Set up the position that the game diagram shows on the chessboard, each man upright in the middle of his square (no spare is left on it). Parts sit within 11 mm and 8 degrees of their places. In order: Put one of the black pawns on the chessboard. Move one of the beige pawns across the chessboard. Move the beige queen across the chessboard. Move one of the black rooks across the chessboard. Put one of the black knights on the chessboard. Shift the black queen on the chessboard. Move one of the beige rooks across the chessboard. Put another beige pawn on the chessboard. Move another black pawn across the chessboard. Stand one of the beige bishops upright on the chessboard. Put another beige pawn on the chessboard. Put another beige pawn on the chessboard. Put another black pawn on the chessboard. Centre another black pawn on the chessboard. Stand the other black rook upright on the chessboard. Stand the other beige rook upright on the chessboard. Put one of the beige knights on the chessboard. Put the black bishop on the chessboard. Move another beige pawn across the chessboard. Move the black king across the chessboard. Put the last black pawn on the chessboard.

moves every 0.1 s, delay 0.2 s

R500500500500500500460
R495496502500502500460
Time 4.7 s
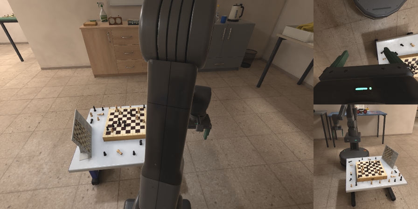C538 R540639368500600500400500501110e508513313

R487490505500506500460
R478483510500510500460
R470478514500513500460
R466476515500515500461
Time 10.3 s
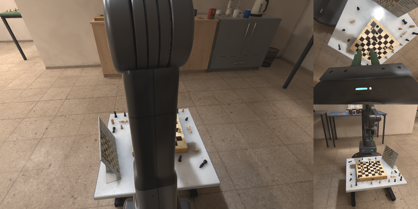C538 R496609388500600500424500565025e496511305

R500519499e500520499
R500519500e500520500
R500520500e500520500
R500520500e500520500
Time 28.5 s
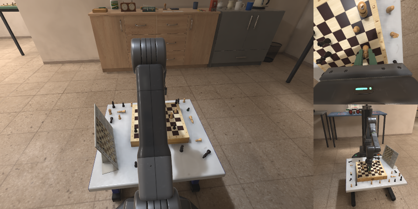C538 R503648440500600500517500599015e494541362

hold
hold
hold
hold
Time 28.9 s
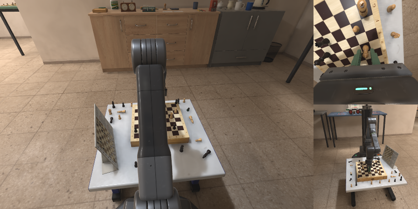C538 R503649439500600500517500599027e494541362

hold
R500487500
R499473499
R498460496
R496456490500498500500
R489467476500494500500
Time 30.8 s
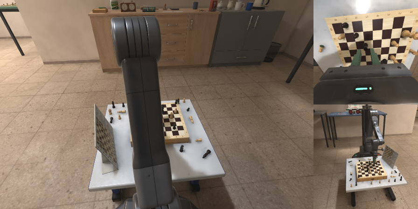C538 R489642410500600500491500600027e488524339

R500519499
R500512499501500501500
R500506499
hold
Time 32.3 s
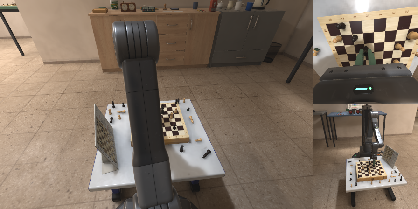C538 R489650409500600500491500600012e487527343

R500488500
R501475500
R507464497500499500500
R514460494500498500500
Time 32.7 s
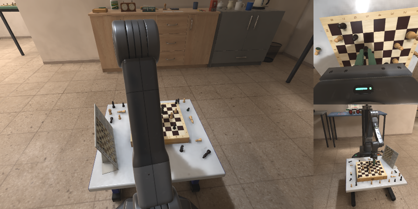C538 R489645409500600500491500600012e488525340

R526466488500496500500
R537477484500493500500
R544488482500492500500
R546495481500493499500
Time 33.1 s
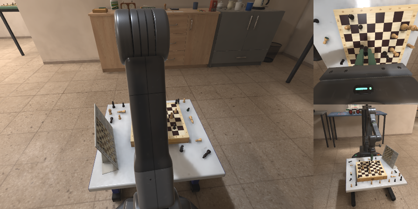C538 R500631405499600501484499599012e494519329

R546498480499493499500
R546500481500492499500
R545507481500492499500
R541515482500493499500
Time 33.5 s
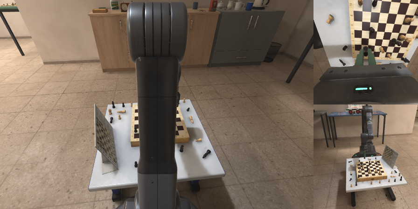C538 R520630397499600500473499596012e501517324

R528526488500495500500
R515532494
R506528497500499499500
R501518499
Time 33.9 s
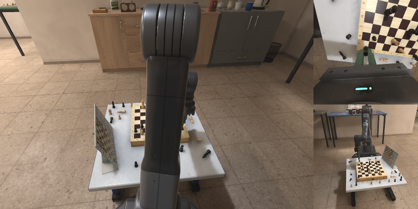C538 R533640391499600500466499594012e507519329

R499508500
hold
hold
R500506499
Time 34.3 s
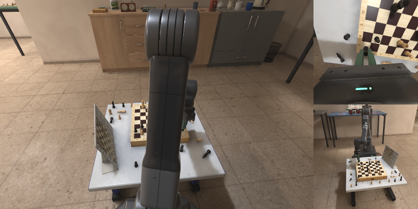C538 R533645391500600500465500594012e507520332

R500512499
R499512499
R499509499500500500513
hold
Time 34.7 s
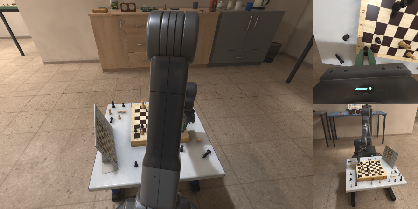C538 R533649391500600500465500594012e508521335

hold
hold
hold
hold
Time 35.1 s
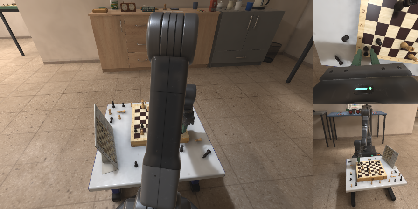C538 R533651391500600500465500594025e508522336

R500487500
R500475498
R499470488500496500500
R498473477500491500500
R497492466500487500500
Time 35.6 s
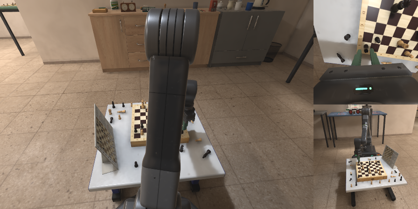C538 R533642389500600500463500593025e507518328

R496515461500485500500
R497529466499487500500
R498531475499491500500
R498526486500495500500
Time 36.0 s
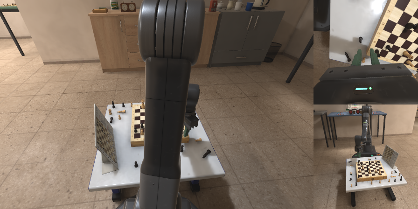C538 R532646374500600500445500584025e506516321

R499518495
R500509499
R500503500
hold
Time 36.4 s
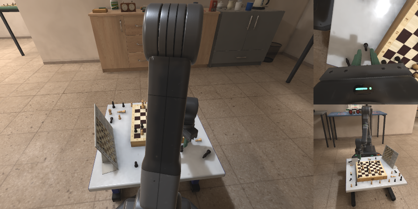C538 R531654370500600500441500581025e507518327

hold
R500507500
R500514500
R500517500
R500515500
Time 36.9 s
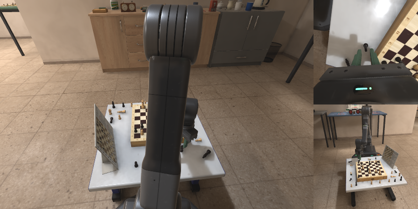C538 R531657371500600500441500581025e508519330

R500511500
R500507500
hold
R500501500
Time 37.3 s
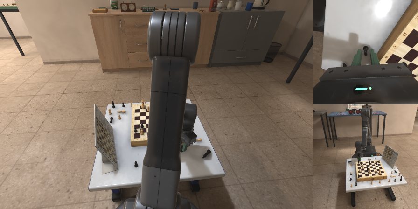C538 R531663371500600500441500581025e509522335

R500500500500500500475
hold
hold
hold
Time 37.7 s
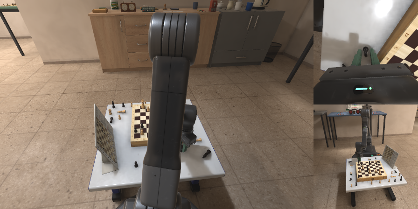C538 R532663371500600500441500581025e509522336

hold
hold
hold
hold
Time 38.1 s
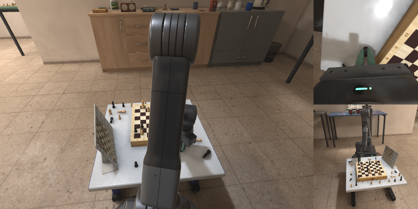C538 R532663371500600500441500581009e509522336

R498487500
R495475503
R485469511
R475468519
R468470525
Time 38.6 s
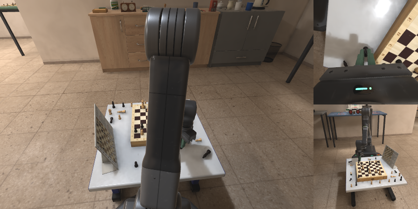C538 R528655373500600500441500581009e506518328

R465473527
R464476528
R464478529
R463479529500501500500
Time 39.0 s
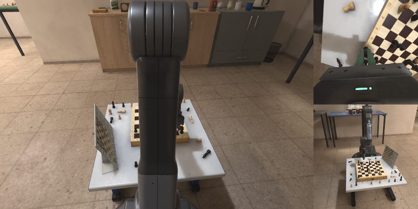C538 R514642385500600500441500581009e499516323

R463480529
R462487530
R464497529
R474515520
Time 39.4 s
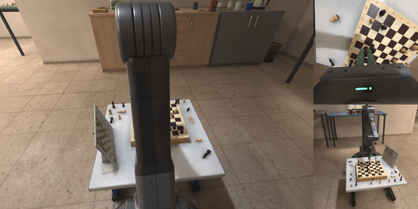C538 R497634398501600500442501582009e493518326

R486530511
R495529504
R499519500
R500509499
